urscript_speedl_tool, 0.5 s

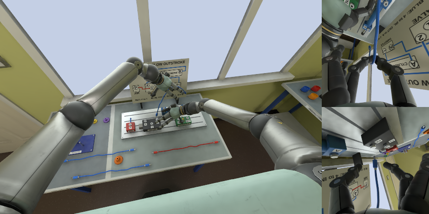R 5 726 502, -82 55 17, -33 -21 -92, 51, tips 0 -42 145, 23 102 129, 0 27 147, -23 102 129. L 56 543 574, 44 79 43, -65 -5 76, 0, tips 0 3 145, 23 -78 145, 0 -7 148, -23 -77 145. Base. Camera 845, 0 79 62, 100 0 0

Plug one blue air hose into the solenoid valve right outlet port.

speedl(in_tool([-0.013, -0.004, 0.043, 0.00, 0.00, 0.00]), a=5) # right
rq_move(204) # right
set_thumb([0.000, 0.027, -0.002]) # right
set_index([0.000, 0.000, 0.000]) # right
set_middle([0.000, -0.013, -0.003]) # right
set_ring([0.000, 0.000, 0.000]) # right
speedl(in_tool([0.000, 0.000, 0.000, 0.00, 0.00, 0.00]), a=5) # left
rq_move(255) # left
set_thumb([0.000, 0.000, 0.000]) # left
set_index([0.000, 0.000, 0.000]) # left
set_middle([0.000, 0.000, 0.000]) # left
set_ring([0.000, 0.000, 0.000]) # left
set_base([0.000, 0.000, 0.000])
